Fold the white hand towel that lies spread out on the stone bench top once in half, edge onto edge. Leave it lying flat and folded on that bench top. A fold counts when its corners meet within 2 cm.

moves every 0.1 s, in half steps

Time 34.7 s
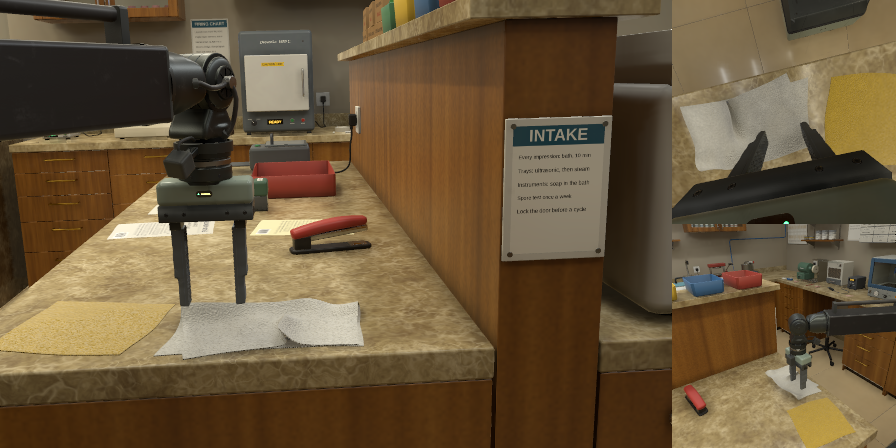C512 R463567449500600500400500493056e452500426

hold
R500504500
R500518500e500518500
R500532500e499532499
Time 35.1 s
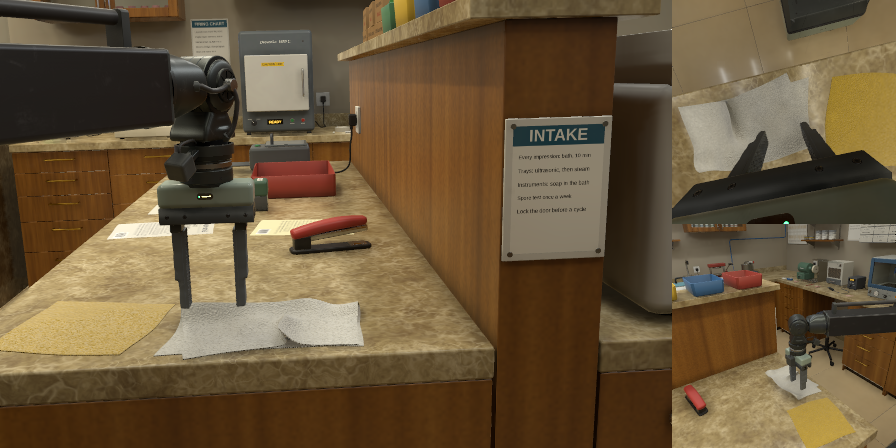C512 R463568449500600500400500493056e452501427

R500536500e499536499
R500528500e500528500
hold
hold
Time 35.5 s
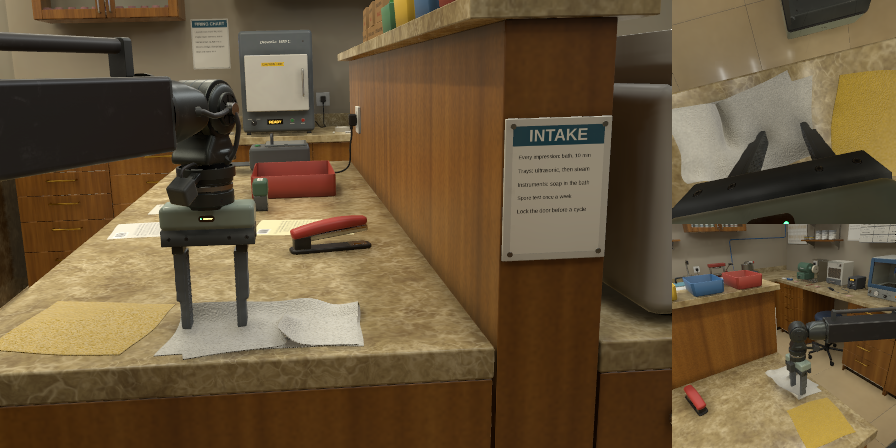C512 R463574450500600500400500493056e452507427

hold
hold
R500500503
R499500518
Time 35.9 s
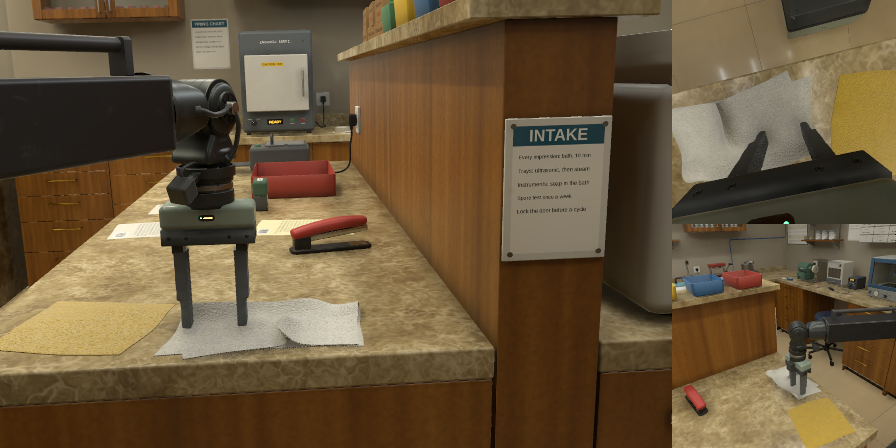C512 R463574450500600500400500493056e452507427

R497500536
R495500544
R497500545
R498500544
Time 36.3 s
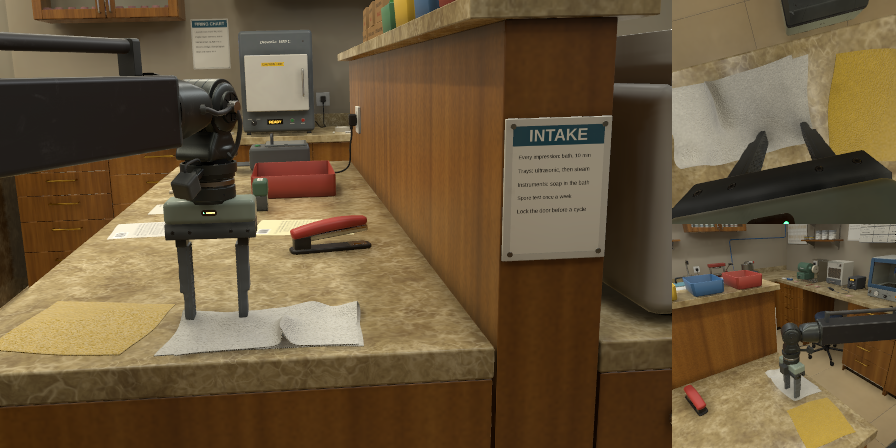C512 R463574458500600500400500493056e452507435

R496500543
R495500544
R498500541
R498500526
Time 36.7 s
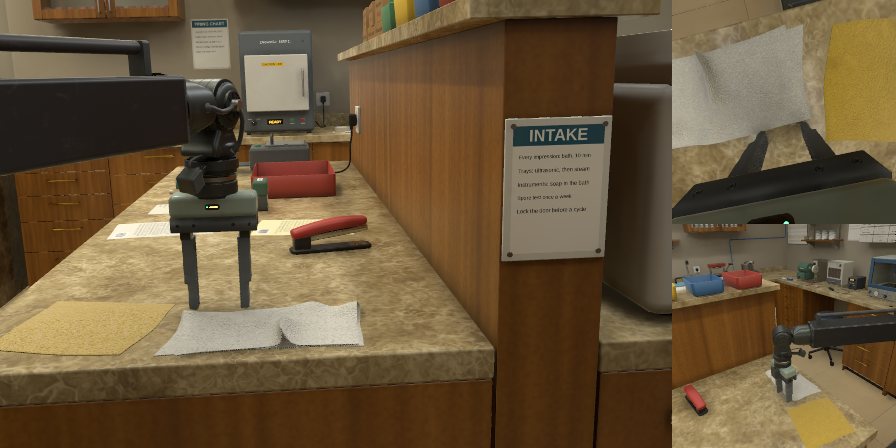C512 R462574468500600500400500493056e452507445

hold
hold
hold
hold
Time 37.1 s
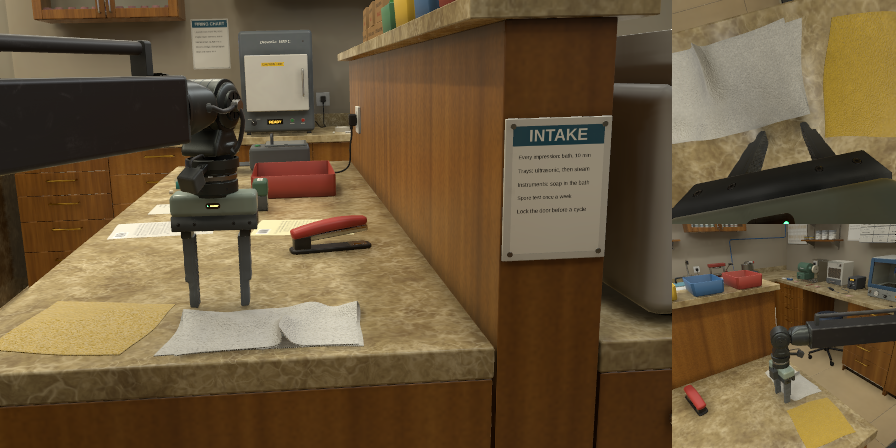C512 R462574469500600500400500493056e452507446

R500492500e500492500
R500476500e500478500
R500460500e500462500
R501448499e500456500
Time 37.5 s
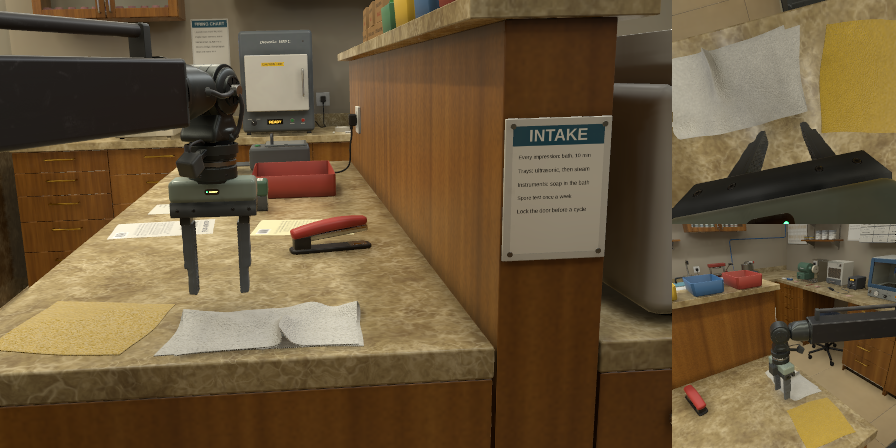C512 R462568469500600500400500493056e452502446

R501440499e500456500
R500442500e500456500
R500442500e500456500
R500444500e500456500
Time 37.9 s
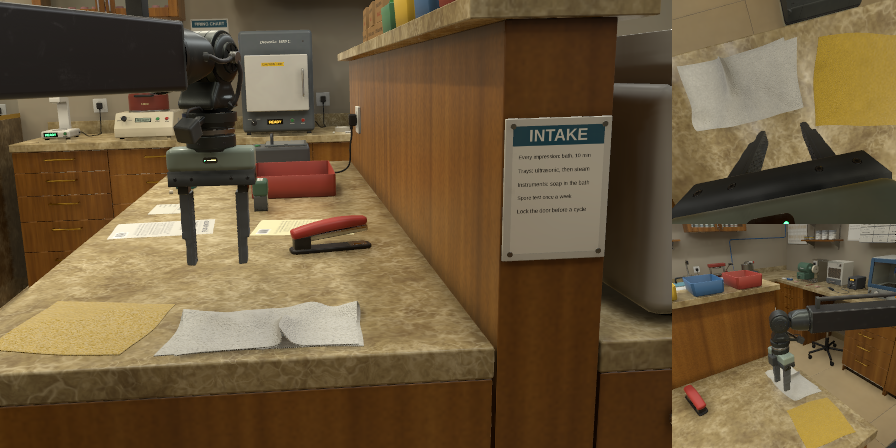C512 R462558469500600500400500493056e452492445

R500446500e500456500
R500454500e499456501
R500468500e500468500
hold
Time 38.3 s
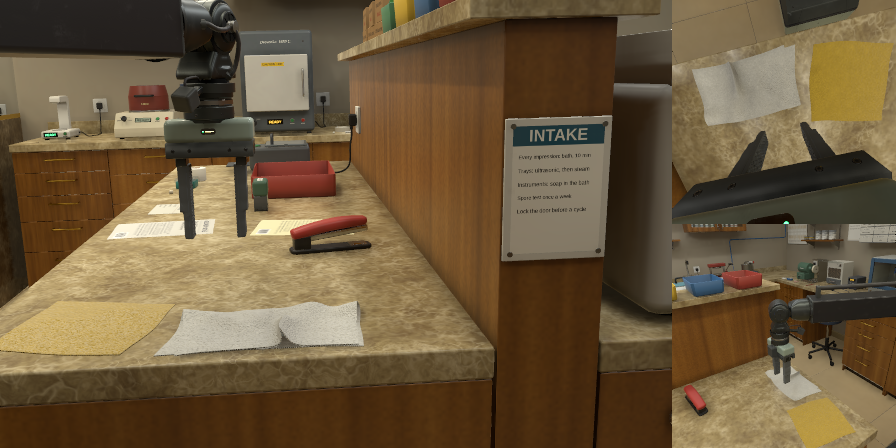C512 R462550469500600500400500493056e452483445

hold
hold
hold
R519500482
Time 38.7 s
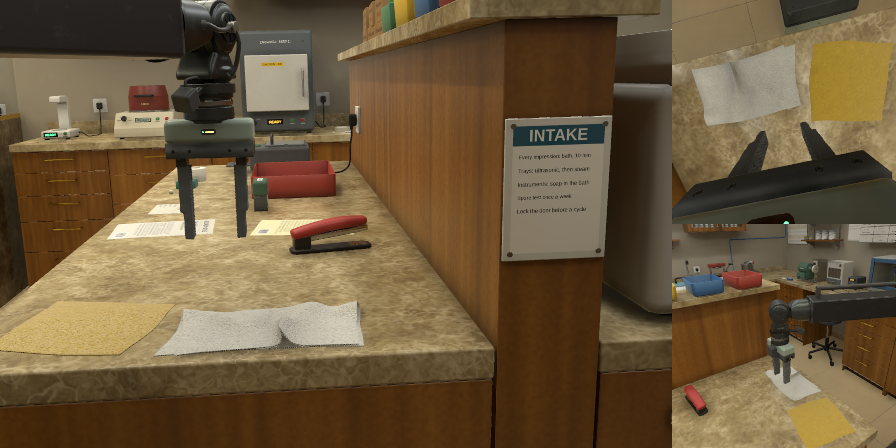C512 R462550469500600500400500493056e452483445

R539500463
R557500446
R564500439
R560500443
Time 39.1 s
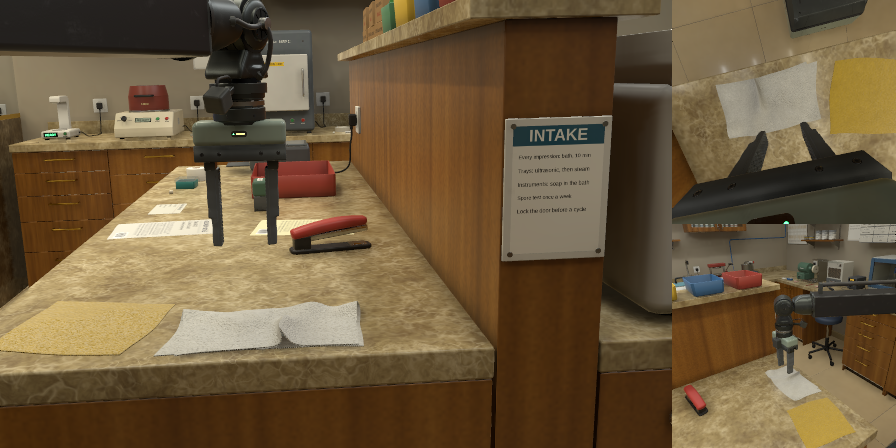C512 R475550457500600501400500493056e461483435

R546500455
R524500476
hold
R500500500
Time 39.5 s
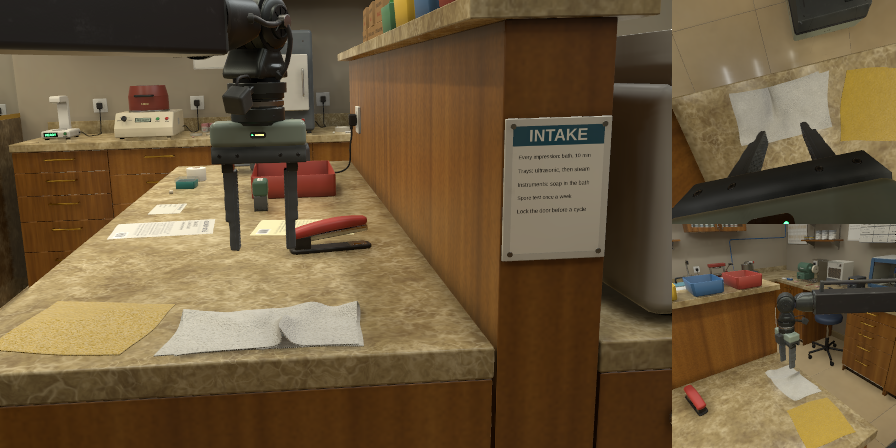C512 R479550452500600500400500493056e467483430

R500500500
R500500506500500500540
R500500538500500500540
R498500568500500500540
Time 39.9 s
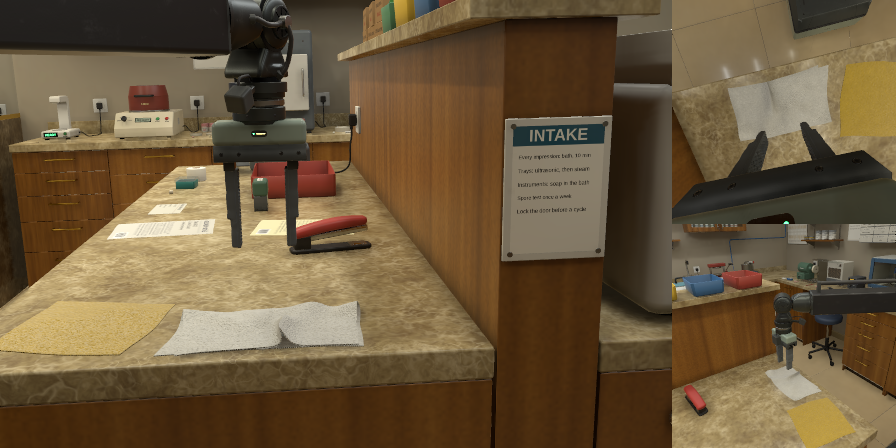C512 R479550458500600500400500493071e467483433

R498500552500500500540
R499500516500500500524
hold
R500500500
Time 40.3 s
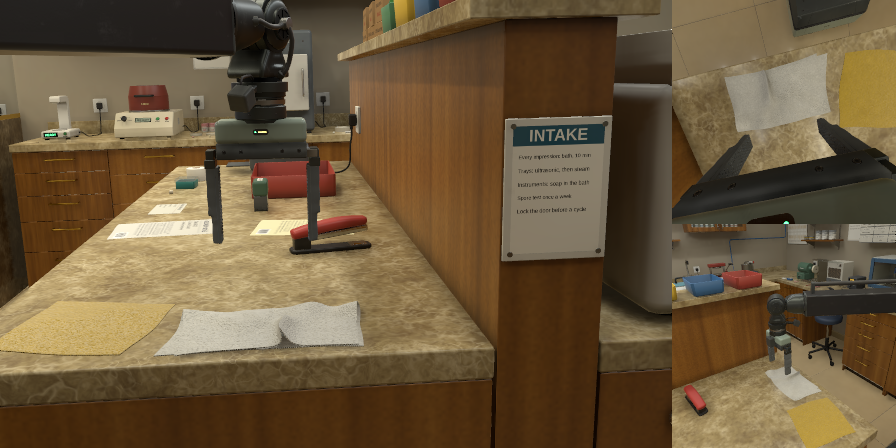C512 R479550462500600500400500493110e467483440

hold
R500500500
hold
hold
R500504500
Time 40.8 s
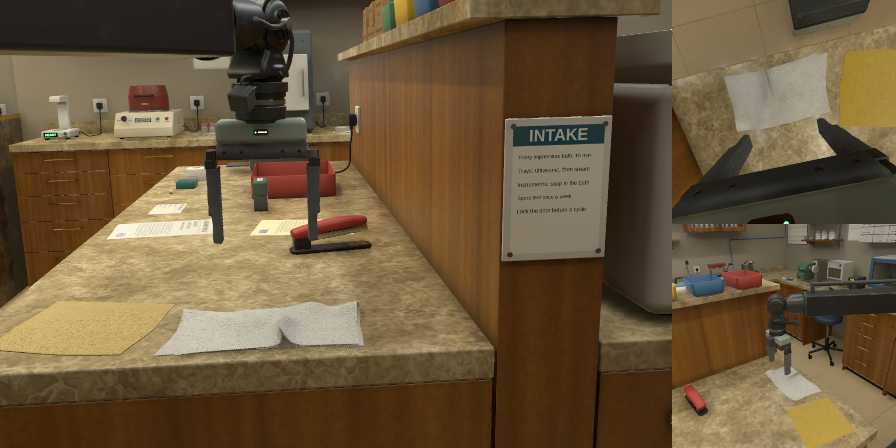C512 R479550462500600500400500493110e467483440

R500516500e499516499
R500530500e499532499
R500544500e499540499
R500556500e499544499
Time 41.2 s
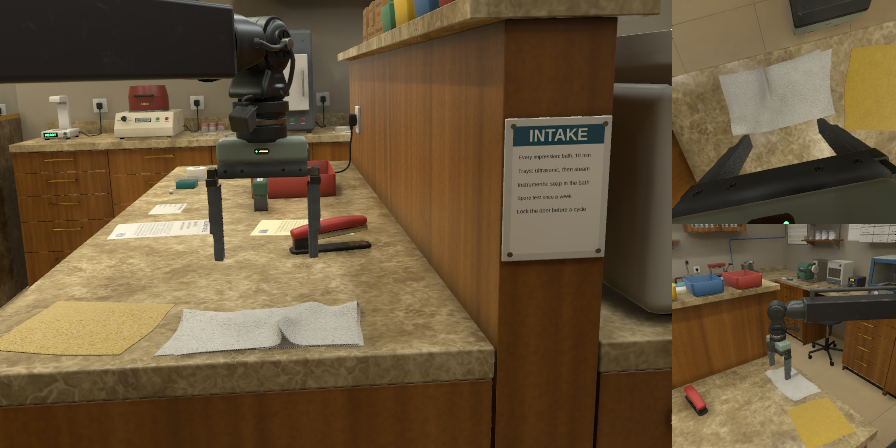C512 R479557462500600500400500493110e467489440

R500558500e499544499
R500556500e499544499
R500556500e499544499
R500556500e499544499
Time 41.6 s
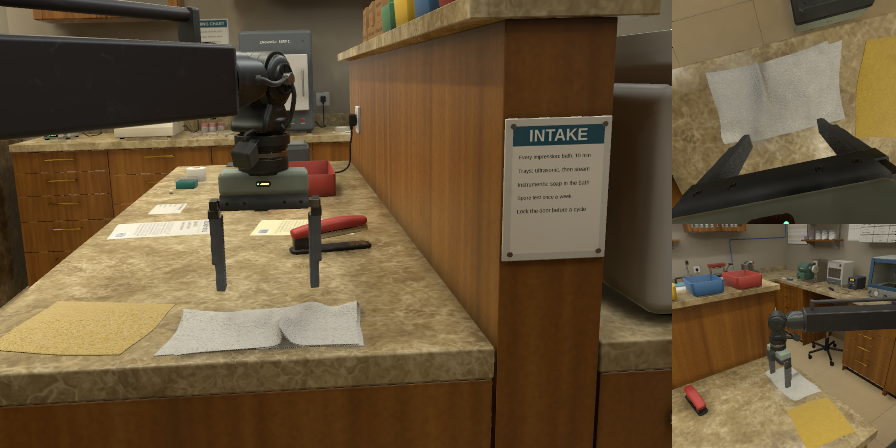C512 R479567462500600500400500493110e467499440

R500554500e499544499
R500544500e499544499
R500528500e499528499
hold
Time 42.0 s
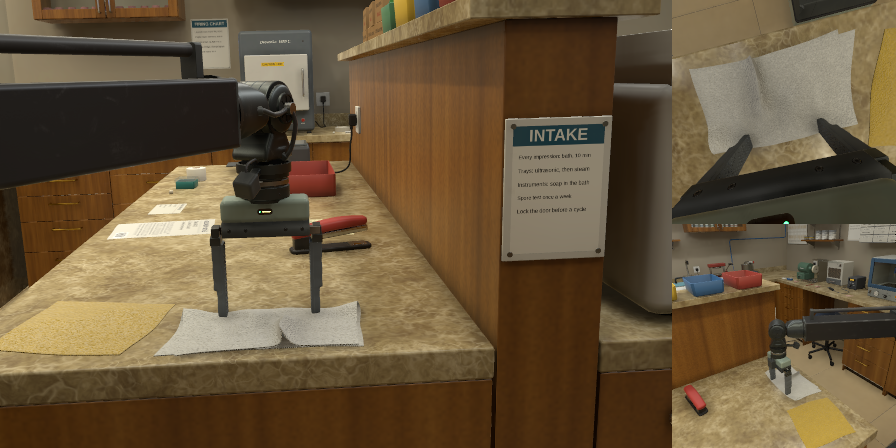C512 R479575462500600500400500493110e467508440

hold
R500498500
hold
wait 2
R500502500
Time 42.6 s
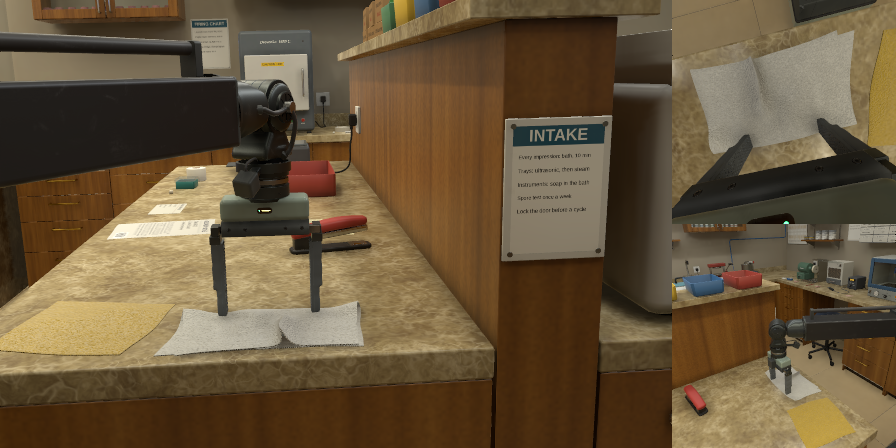C512 R479574462500600500400500493110e467507440

hold
hold
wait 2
R500502500
hold
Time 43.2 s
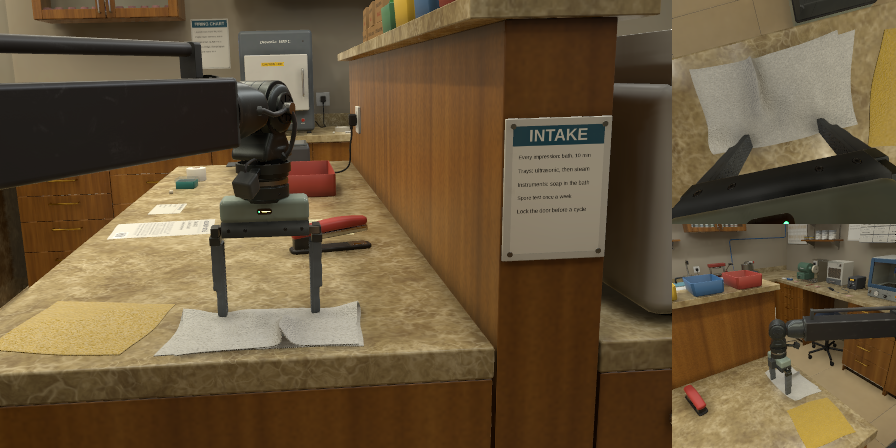C512 R479575462500600500400500493110e467508440

R500502500
hold
hold
R501502482
R502502462
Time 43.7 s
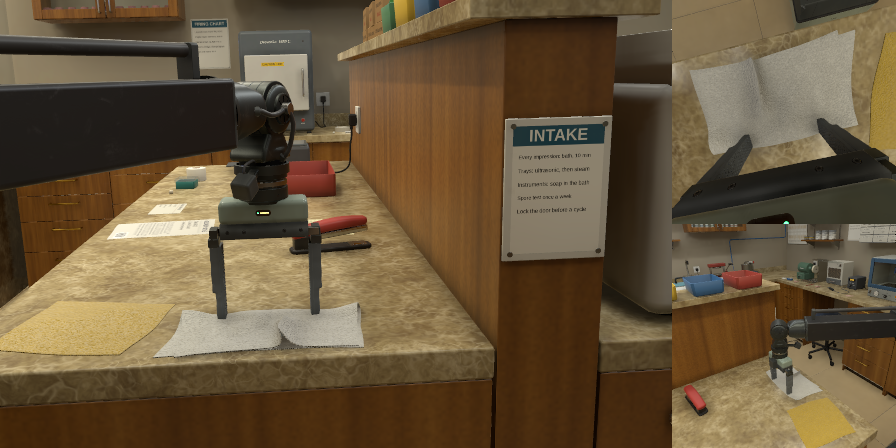C512 R479575459501600500400501493110e467508438

R504502442
R505502432
R506502427
R505502426
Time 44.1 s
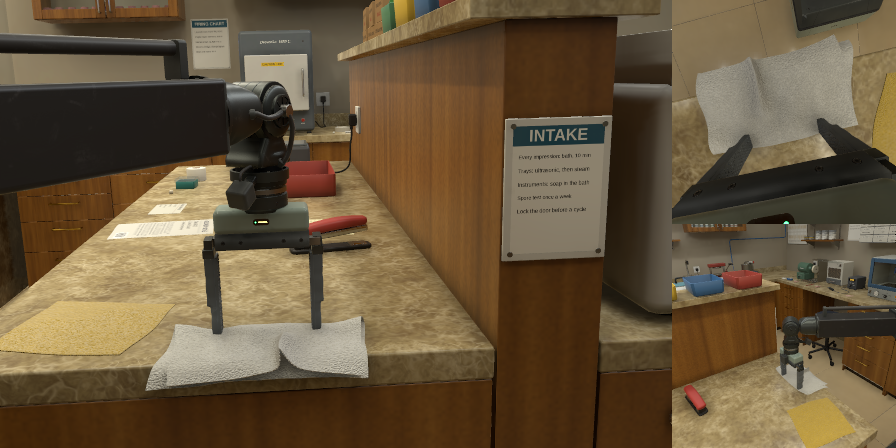C512 R480575445501600501400501493110e467508425

R505502426
R506502427
R505502437
R505502450499500501500
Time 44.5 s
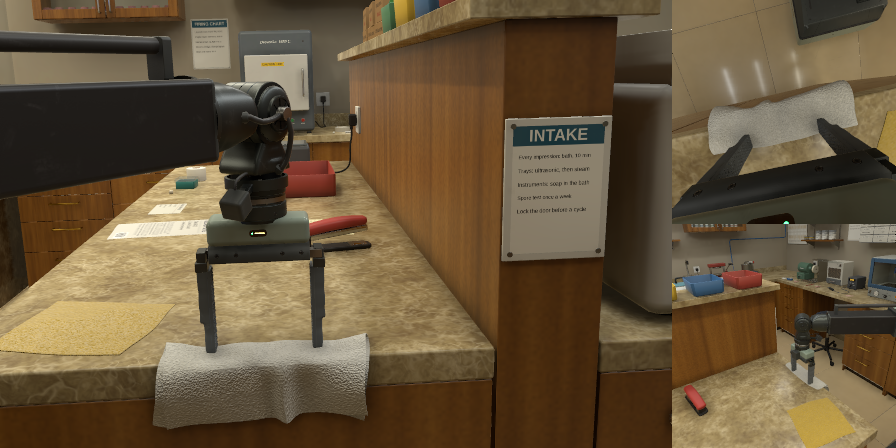C512 R481575432501600501400501493110e467508411

R504502471
R502502489
hold
hold
